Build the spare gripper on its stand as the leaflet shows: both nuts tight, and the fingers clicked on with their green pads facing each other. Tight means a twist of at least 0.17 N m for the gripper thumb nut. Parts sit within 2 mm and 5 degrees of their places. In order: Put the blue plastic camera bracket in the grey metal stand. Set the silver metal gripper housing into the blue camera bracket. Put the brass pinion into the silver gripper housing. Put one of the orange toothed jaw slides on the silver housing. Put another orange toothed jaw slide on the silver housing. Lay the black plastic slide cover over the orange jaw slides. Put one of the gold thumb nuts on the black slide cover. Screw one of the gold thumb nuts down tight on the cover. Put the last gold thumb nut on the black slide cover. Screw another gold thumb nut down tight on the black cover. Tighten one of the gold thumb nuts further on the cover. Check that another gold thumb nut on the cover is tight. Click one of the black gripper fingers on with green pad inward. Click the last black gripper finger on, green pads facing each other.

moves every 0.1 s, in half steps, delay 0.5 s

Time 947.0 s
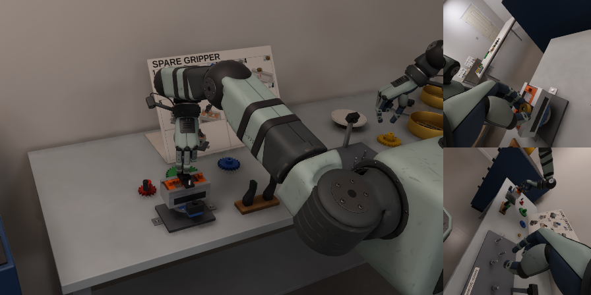C531 R620630513500600499400500496010t512523604i512556605m505537562r492534555e695572471 L489649472501600500489501599015t513475605i520448605m505449605r492465548e511581437

L499496495502486501500t500500499
L499496495502478501500t500500499i500499500m500499500
L500498496500448500500t500500499i500499500m500499500
L500500496499414497500t500503500i500497500m500497500
L500500496501394498500t500506500i500494500m500493500r501501503
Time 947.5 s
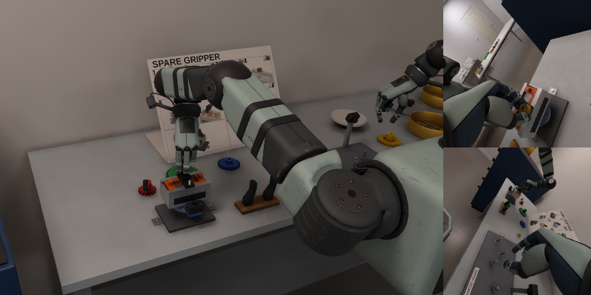C531 R620630513500600500400500496010t512523604i512556605m505537562r492534555e695572471 L489649472501600499487501599017t512477605i520447606m505448605r491464547e511581436

L499500497500392500500m500494500r501502505
L501498498500392500500t500502500i500495500r501502506
L501498498501394498500t500499500r500501505
L501498498501394498500
L499500497499394497500i500501500r500500502
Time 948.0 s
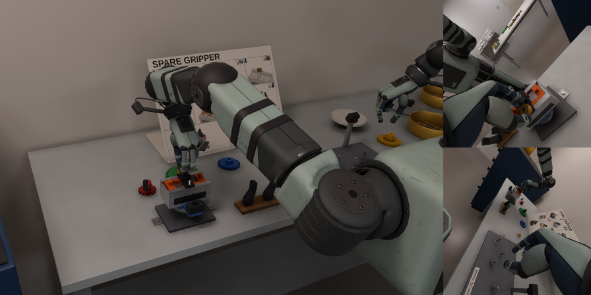C531 R620630513500600499400500496010t512523604i512556605m505537562r492534555e695572471 L489648472501600500443501582022t512479605i520445605m505446605r491464547e506581432

L498498499498394499500i500501500
L500498500500394500500r500500501e480464418
L500498500500392500500
L501500498500394500500
L500500500500394500500
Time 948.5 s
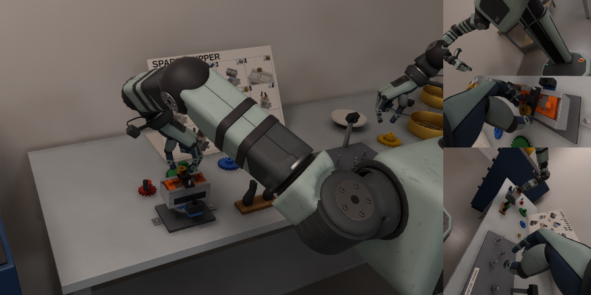C531 R619630513500600500400500496010t512523604i512556605m505537562r492534555e695572471 L489648472500600500400500497029t512482605i520439605m505440605r492466554e494573416

L500500500500402500500
L498498499500436500500
L498498499
hold
hold
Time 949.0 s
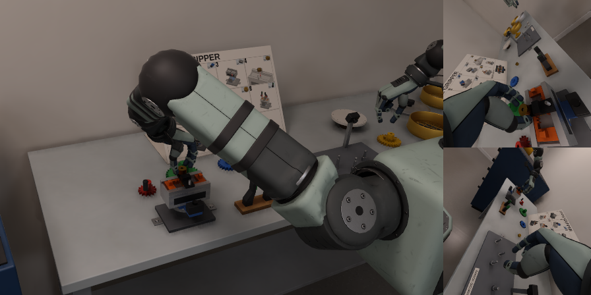C531 R619630513500600500400500496010t512523604i512556605m505537562r492534555e695572471 L489649472501600499456500410029t512481605i520440605m505440605r492466555e490562392

hold
hold
hold
hold
L500500500
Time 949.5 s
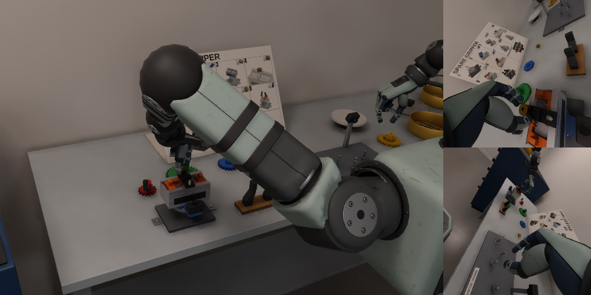C531 R619630513500600500400500496010t512523604i512556605m505537562r492534555e694572471 L488649472501600500483500401028t512481605i520440605m505440605r492466555e491560389

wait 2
L501498498
Lt501499500
hold
L501498498502502501500t500496500i500504500m500504500
L501500498502506501500t500494500i500505500m500505500
L501500498500508500500t500499500i500505500m500505500
L499498497500508500500i500505500m500505500
L501498498500512500500i500505500m500505500
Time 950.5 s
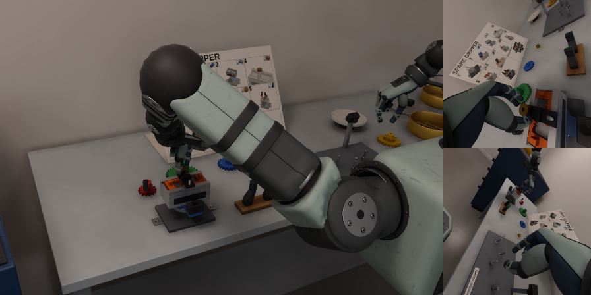C531 R619630513500600500400500496010t512523604i512556605m505537562r492534555e695572471 L488649473501600500483500402028t512481605i520440605m505440605r492466555e491560390

L501498498500516500500t500501500i500505500m500505500
L501500498500536500500i500502500m500506500
L501500498502570501500t500496499i500502499m500501499
L500500496502596501500t501492498i499503498m500502498r500500499
L500500496502604501500t501488497i499505498m500503497r500500497
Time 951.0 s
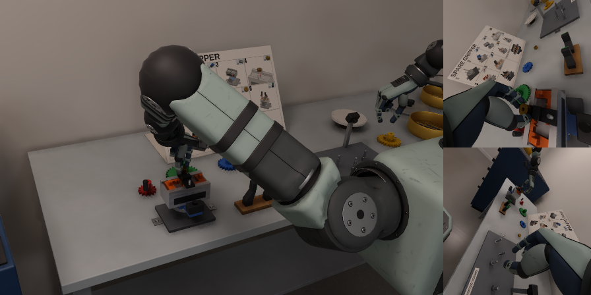C531 R619630513500600500400500496010t512523604i512556605m505537562r492534555e695572471 L488649472501600500478500402020t512479605i520446605m505446605r492466555e491561390

L502498497500606500500t501489497i499507498m500505497
L502498497500606500500t500490498m500505498
L502498497500606500500r500500498
L501498494502604501500r500500498
L501498494502604501500i498508497r500500498
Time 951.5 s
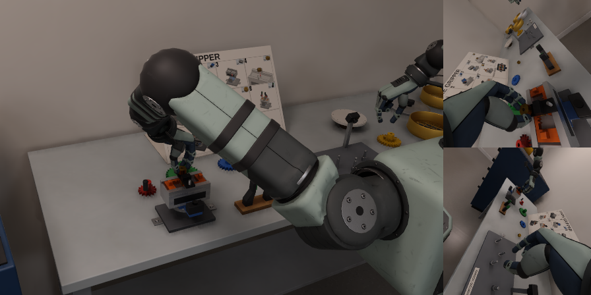C531 R619630513500600500400500496010t512523604i512556605m505537562r492534555e695572471 L488649473500600500428500431016t513478604i520448605m505450605r492466555e490566400

L501498494500604500500
L501500494499604502500r500500498e545532565
L499500495501604503500
L499498495502604501500
L499498495500606500500r500499498
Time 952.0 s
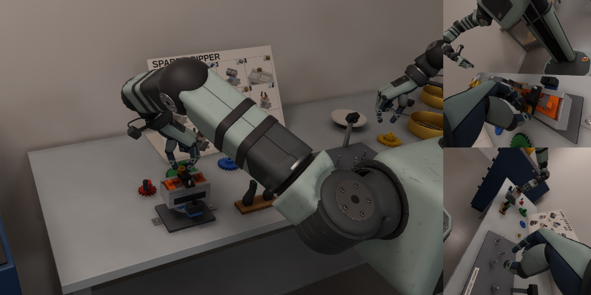C531 R620630513500600500400500496010t512523604i512556605m505537562r492534555e695572471 L489649473501600501402500521015t513476604i521448606m505450605r492466551e496576421

L498500496499582502500
L499498497499540502500
L499498497500510500500
Lt500491498r500499499
hold
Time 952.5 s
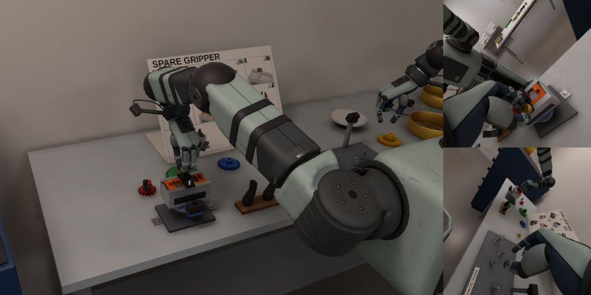C531 R620630513500600500400500496010t512523604i512556605m505537562r492534555e695572471 L490649472501600500462500592015t513477604i520448605m505450605r492466549e509581435

L499500497502494501500t500495499i499504499m500502499
L498498496502492501500t501500500i500499500m500501500r500501501
L498498496503488499500m500499500
L498498496501484498500t500501500
L499498497500462500500t500501500i500499500m500499500
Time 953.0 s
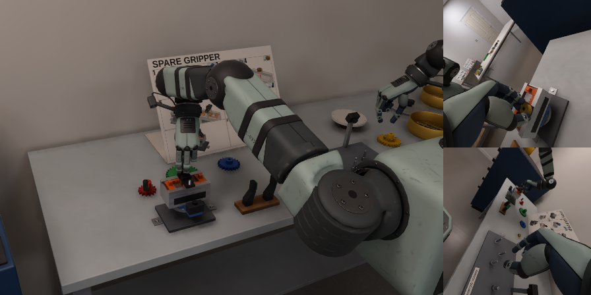C531 R620630513500600500400500496010t512523604i512556605m505537562r492534555e695572471 L490649472501600499490501600015t512477604i520448605m505450605r492465547e512581437

L499498497500428500500t500502500
L500498496501402498500t500505500i500495500m500495499
L500500496501392498500t500504500i500494500m500492499r500501504
L499500497498394499500t500502500i500495500r500501505
L501498498498392499500m500496500r500501505
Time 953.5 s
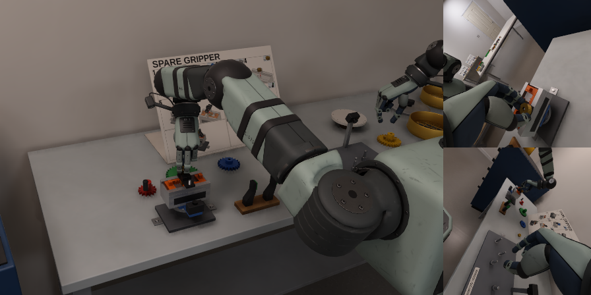C531 R620630513500600500400500496010t512523604i512556605m505537562r492534555e695572471 L489648472501600500480500598018t513478604i520446605m505448606r492465548e509581435

L501498498500394500500m500499500r500500504
L501498498501394498500r500500503
L501498498501394498500
L501498498500394500500
L500498500500394500500e482466417
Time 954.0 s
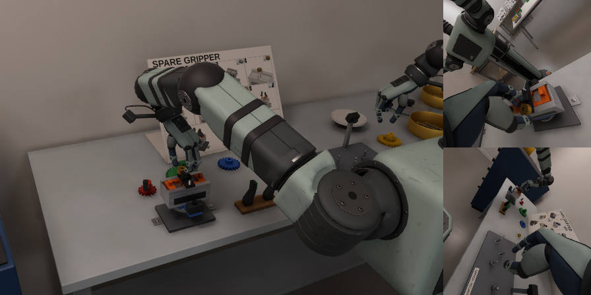C531 R619630513500600500400500496010t512523604i512556605m505537562r492534555e695572471 L489648472501600499411501545029t512482604i520441605m505440605r492466552e497577422

L500500500500392500500
L498500499500394500500
L498500499500394500500
L498500499500416500500
L498498499500458500500
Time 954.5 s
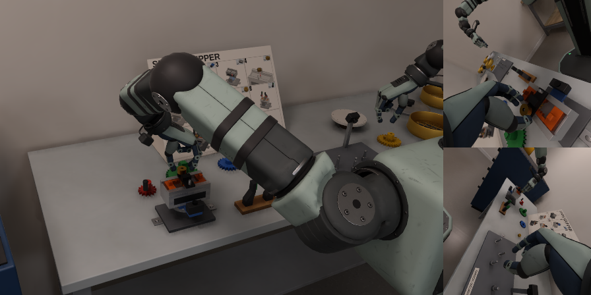C531 R619630513500600500400500496010t512523604i512556605m505537562r492534555e695572471 L489648472500600499414500450029t512482604i520440605m505440605r492467555e490566401

hold
L500500500
hold
hold
Lt500499500
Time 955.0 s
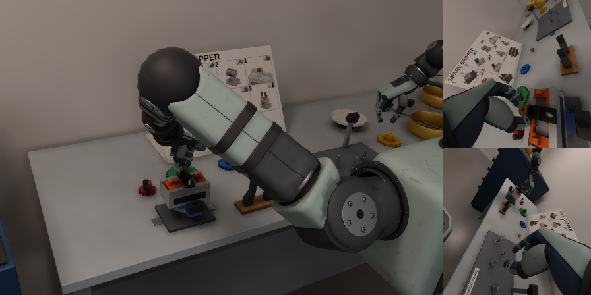C531 R620630513500600500400500496010t512523604i512556605m505537562r492534555e695572471 L488649472501600500482500402029t512482604i520440605m505440605r492467555e491561389

L501498498502502501500t500496500i500504500m500503500
L501498498502506501500t500495500i500506500m500504500
L499500497500508500500t501500500
L499500497500510500500t501501500i500506500m500504501
L501500498500512500500t500502500i500506500m500504501
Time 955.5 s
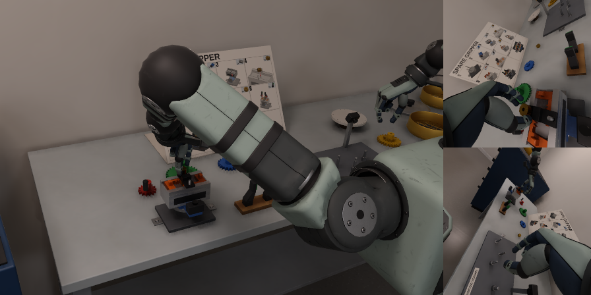C531 R619630513500600500400500496010t512523604i512556605m505537562r492534555e695572471 L488649473501600500483500401029t512481604i520440605m505440605r492467555e491560389

L501498498500516500500i500506500m500505500
L501498498500536500500i500503500m500506500
L499500497500570500500i499500500m500506500
L499500497502596501500i499500499m500506500
L500500496502604501500t500495499i499505498m500501498
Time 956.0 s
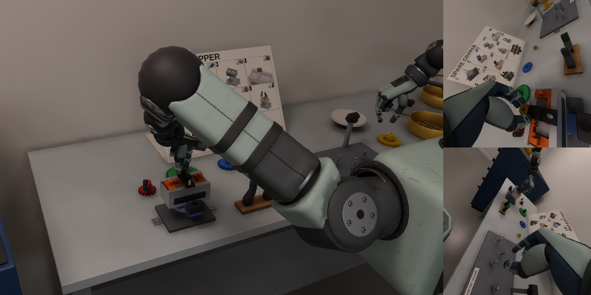C531 R619630513500600500400500496010t512523604i512556605m505537562r492534555e695572471 L488649473500600500476500403021t513480605i520448606m505445606r492467555e490561390

L501500494500606500500t501491498i499508498m500502497r500499499
L501500494500604500500t501487497i499510497m500503497r500500497
L501498494500604500500m500504498
L501498494502606501500t501491498i498510497r500500498
L500500493502606501500r500500498
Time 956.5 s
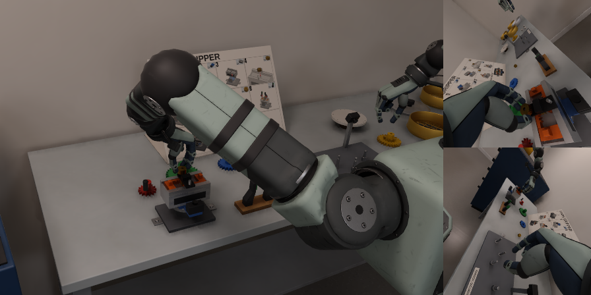C531 R619630513500600500400500496010t512523604i512556605m505537562r492534555e695572471 L488649473500600500421500438017t513480604i520448606m505452606r492467555e490566400

L500500493500606500500r500500498
L499500495499604502500t502492498r500500498e544536566
L499502495501604503500
L497502493502606501500i498510497r500500498
L496500495500606500500
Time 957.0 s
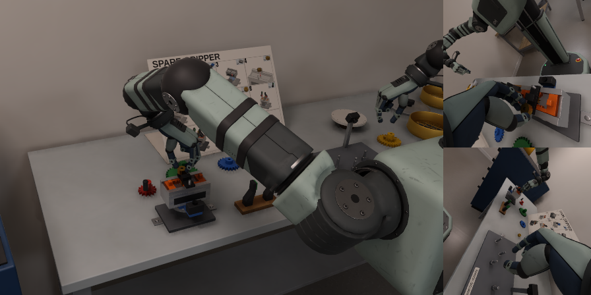C531 R620630513500600500400500496010t512523604i512556605m505537562r492534555e695572471 L489649473501600501405500530014t512476604i521449606m505451604r492466552e496576421

L496500495499582502500
L497500498501540503500r500499499
L497500498502510501500
hold
hold
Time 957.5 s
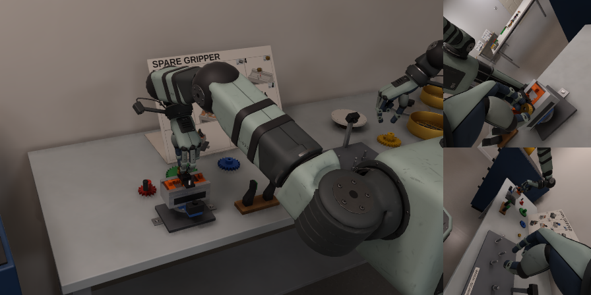C531 R620630513500600500400500496010t512523604i512556605m505537562r492534555e695572471 L490648472501600500471500596013t512476604i520449606m505452604r492466549e509581435

L497500498500494500500t502496499i499505498m500502499
L497500498500490500500t501500500i500499500m500501500
L497500498502486501500t500501500m500499500
L497500498502478501500
L499500497500444500500t500501500i500499500m500499500
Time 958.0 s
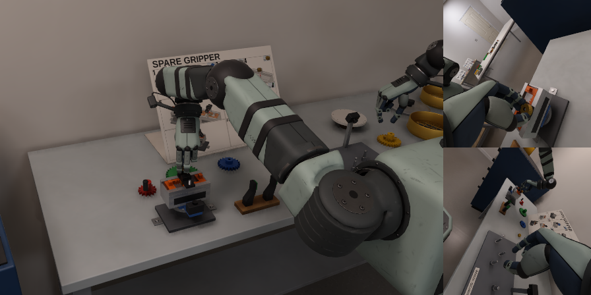C531 R620630513500600500400500496010t512523604i512556605m505537562r492534555e694572471 L490648472501600500490500599013t511476604i520449606m505451604r492465548e512581437

L499500497501410498500t500502500m500499500
L499500497501392498500t501505500i499495499m500495499
L501500498500390500500t501506501i500490499m500491500r500501504
L501500498500390500500t501504501i500489499m500491500r500501505
L504500498500392500500t501501501i500489500m500495501r500501505
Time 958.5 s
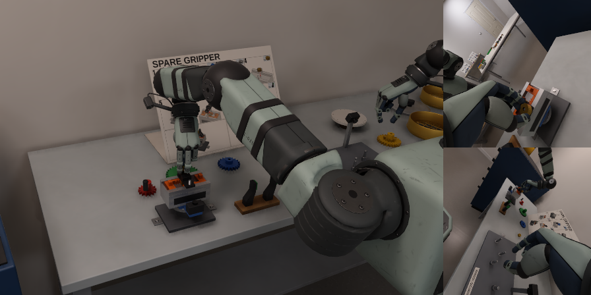C531 R620630513500600500400500496010t512523604i512556605m505537562r492534555e695572471 L489648472500600499477501597017t511477604i520447607m505449605r492465548e510581436

L502500497501392498500t501498500i499493500m500500501r500500504
L501500498501392498500m500501500
L498498499501394498500i500502501
L498498499500394500500i501504501e478466417
L500498500498392499500i501505500
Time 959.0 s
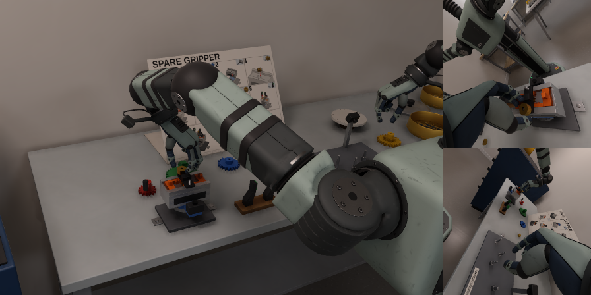C531 R619630513500600500400500496010t512523604i512556605m505537562r492534555e695572471 L489649472500600500403500526032t512483605i520439605m505439605r492466553e496576420

L500498500500398500500
L500502500500428500500
L498506499502462501500
L498508499500482500500
L500506500500490500500
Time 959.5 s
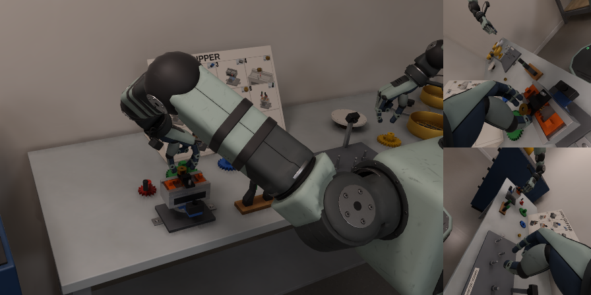C531 R619630513500600500400500496010t512523604i512556605m505537562r492534555e695572471 L489649472501600499426500433029t513481605i520439606m505440605r492466555e490566398

L501502498
hold
hold
hold
L500500500t500498500i500501500m500501500
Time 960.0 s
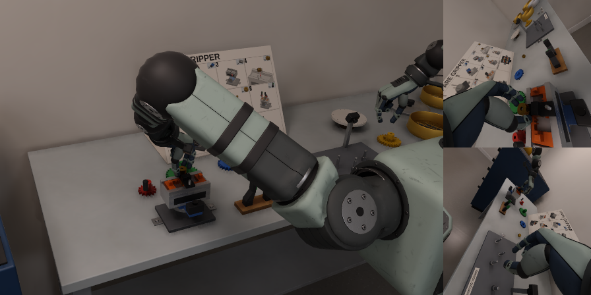C531 R619630513500600500400500496010t512523604i512556605m505537562r492534555e694572471 L488650472501600499456500410028t513481605i520440605m505440605r492466555e489564392

Lt500495500i500504500m500504500
hold
Lt500495500i500504500m500504500
Lt500501500i500504500m500504500
L501498498502502501500i500504500m500504500
L501498498502514501500i500504500m500504500
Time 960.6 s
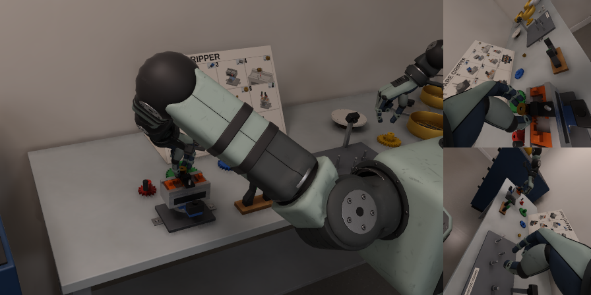C531 R619630513500600500400500496010t512523604i512556605m505537562r492534555e695572471 L488651472501600500457500410028t513481605i520441605m505440605r492466555e489564392

L501498498500528500500i500505500m500504500
L499500497500534500500i500505500m500504500
L499500497500536500500t500497500i499501500m501500500
L500500496500536500500t500488497i498504498m500503498r500500499
L500500496500536500500t501480494i498508496m500506496r500500498
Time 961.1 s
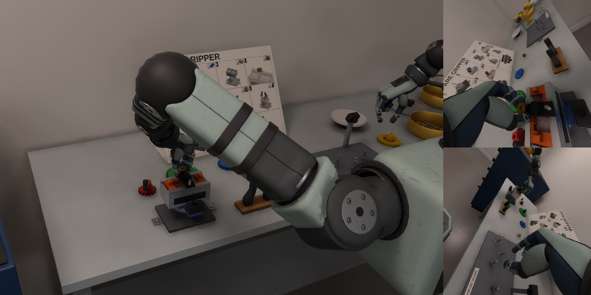C531 R619630513500600500400500496010t512523604i512556605m505537562r492534555e695572471 L488651473500600500456500410020t513479605i520447605m505447605r492466555e489564392

L502500497500536500500t502477492i498512495m499510495
L501498498500534500500t502479493r500500498
L501498498502534501500i498513496r500500498
L502498497502536501500r500500498
L502498497500536500500r500500498
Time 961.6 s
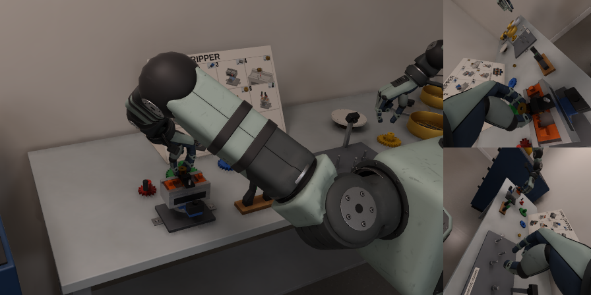C531 R620630513500600500400500496010t512523604i512556605m505537562r492534555e695572471 L488651473500600500430500429016t513477604i520448606m505450605r492466555e489566398

L501498498500536500500
L501498498500536500500t501479492i498512495r500500498
L501498498502532501500
L501498498500520500500r500500498
L500498496500508500500
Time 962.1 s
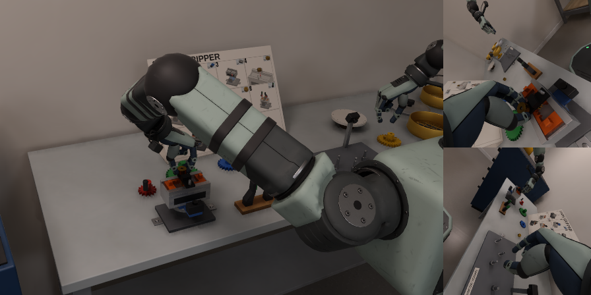C531 R619630513500600500400500496010t512523604i512556605m505537562r492534555e695572471 L489651473500600500410500456014t513476604i520449605m505451604r492466551e491569406

hold
Lr500499499
Lt501484495i498509497m500507497
L500498496500496500500t500494499i499503499m500502499
L500498496500492500500t500501500i500499500m500499500r500501501
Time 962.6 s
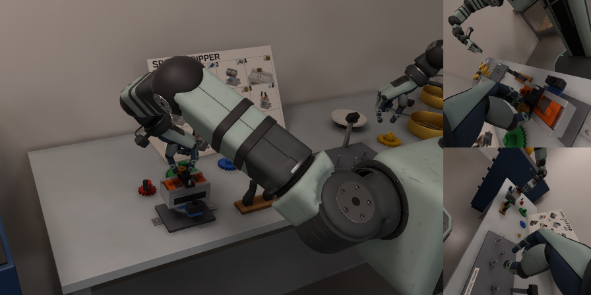C531 R619630513500600500400500496010t512523604i512556605m505537562r492534555e695572471 L489651473501600500402501479013t513476604i521449605m505451604r492466549e492571411

L500498496500488500500
L499500497500486500500i500499500
L499500497500484500500t501500500i500499500m500499500
L501498498500476500500t501503500i500497500m500498500
L501498498500446500500t501506500i500492500m500493500r500500502
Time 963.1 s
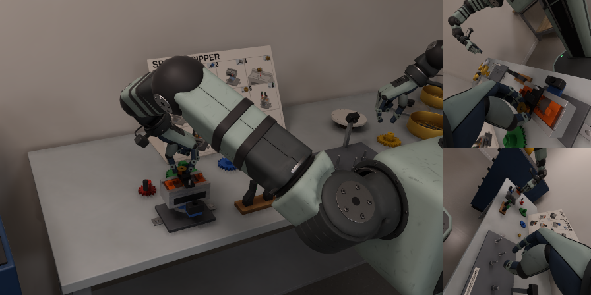C531 R620630513500600500400500496010t512523604i512556605m505537562r492534555e695572471 L489650473501600500403501477016t512477604i521449605m505450605r492465548e492571410

L499500497500416500500t500505500i499494500m500492500r500500504e485478435
L499498497500398500500t500502500m501495500r500500505
L499498497500402500500t500499500r500500504
L501498498500438500500r500500503
hold
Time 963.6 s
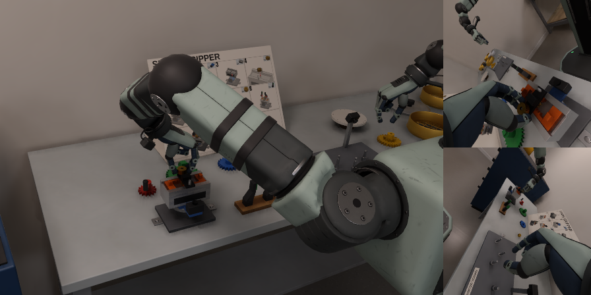C531 R619630513500600500400500496010t512523604i512556605m505537562r492534555e695572471 L489651473500600500408500461021t513480604i521446605m505447605r492466549e491569407

hold
Lt500499500
Lt500498500i500502500m500501500
L499496497t500495500i500506500m500504500
hold
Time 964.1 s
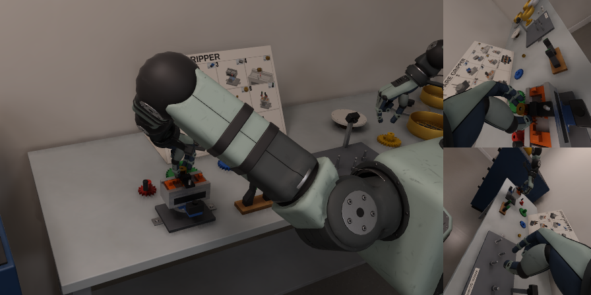C531 R620630513500600500400500496010t512523604i512556605m505537562r492534555e694572471 L489651472500600500458500409029t513482604i520441605m506441605r492467555e489564392

Lt499496500i500506500m500504500
Lt499501500i500506500m500504500
Li500506500m500504501
L501500498502502501500t500501500i499501500m500504501
L499500497502514501500i499500499m500505500
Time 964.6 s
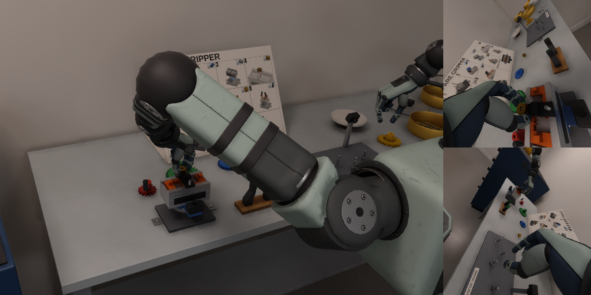C531 R620630513500600500400500496010t512523604i512556605m505537562r492534555e695572471 L488650472500600500457500410021t513478604i520445606m506444605r492467555e489563392

L499500497500528500500m500506499
L499500497500534500500t500494499i499505499m500503499
L500500496500536500500t501484496i499510497m499507496r500499499
L500498496500536500500t501480494i498512496m499508495r500500497
L500498496500536500500
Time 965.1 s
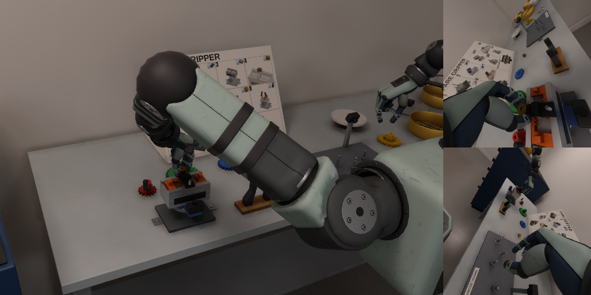C531 R620630513500600500400500496010t512523604i512556605m505537562r492534555e695572471 L488650473500600501453500412018t513480605i520449606m506449606r492467555e489564392

L502498497500536500500t502481494i498513496m500508496r500500498
L502498497500536500500t502480493i498514495m500509496r500500498
L500498496500536500500t503477492i497515494m499510495r500500498
L500498496500536500500t503476491i496515494r500500498
L500498496500536500500r500500498
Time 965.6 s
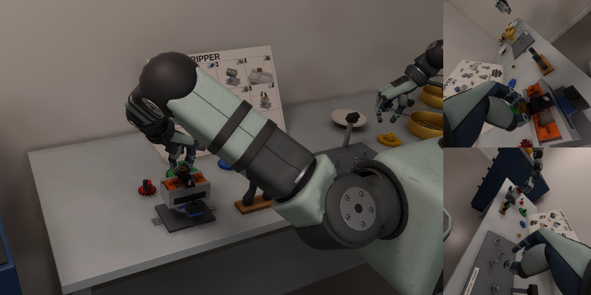C531 R619630513500600500400500496010t512523604i512556605m505537562r492534555e695572471 L488651473500600500427500431014t512477604i520449606m505452605r492466553e490566398

L500498496502534501500i498516493r500500498
L500498496502536501500
L500498496500534500500
L500498496500522500500i497517493r500499499
hold
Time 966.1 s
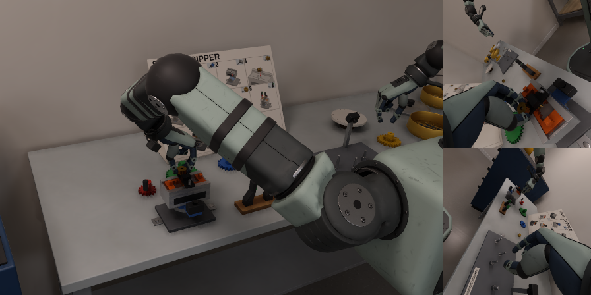C531 R620630513500600500400500496010t512523604i512556605m505537562r492534555e695572471 L489651473500600500410500456013t512476604i519449606m504452604r492466550e491568404

hold
L500498496500496500500t502483494i497512495m501507497
L500498496500490500500t501494499i499504499m501502499
L500498496500488500500t500501500i500499500m499500500
L500498496500486500500m499500500
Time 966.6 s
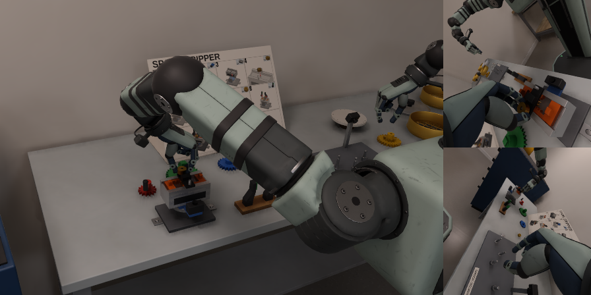C531 R620630513500600500400500496010t512523604i512556605m505537562r492534555e695572471 L489651473501600500402501480012t512476604i521449606m504453604r492466548e492571411

L500498496500482500500i500499500m499500500
L499500497500476500500t501500500i500499500m500499500
L499500497500446500500t501502500i500497500m500497499
L499498497500414500500t501506500i499492500m501491499r500501502e484478434
L501498498498400499500t501506500m501491500r500501505
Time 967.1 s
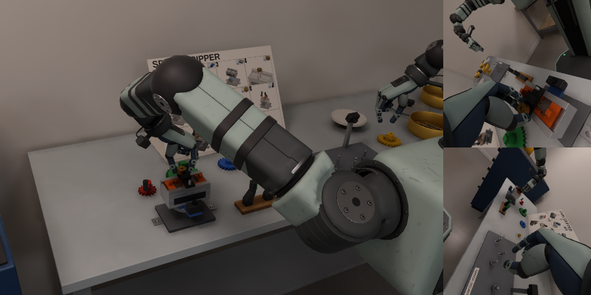C531 R620630513500600500400500496010t512523604i512556605m505537562r492534555e695572471 L489650473500600500404501473016t512478604i522448606m503451605r492465548e492570409

L501498498499404497500t500503500i499496499m502493500
L500498500500438500500t500499500r500500505
L500498500502476501500m501499500
Lt500498500i499500500
hold
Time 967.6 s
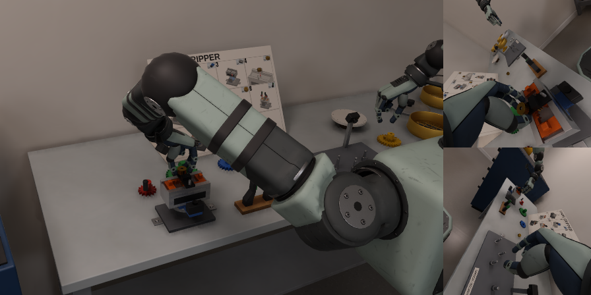C531 R619630513500600500400500496010t512523604i512556605m505537562r492534555e695572471 L488651472500600500434500425028t512483604i521441606m504443605r492466550e489565396

L499498497t500498500r500500501
Lt500495500i500504500m500504500
hold
Lt500496500i500504500m500504500
Lt500501500i500504500m500504500
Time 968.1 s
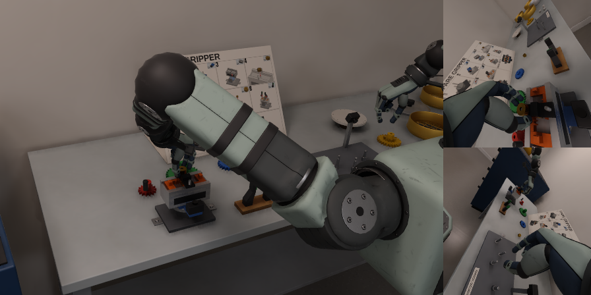C531 R619630513500600499400500496010t512523604i512556605m505537562r492534555e694572471 L488651473500600500457500410029t513482604i520441605m505440605r492466555e489564392

Li500504500m500504500
L500498500500502500500i500504500m500504500
L501498498500514500500i500504500m500504500
L501498498500528500500i500499500m500504500
L499500497500534500500i500499500m500504500
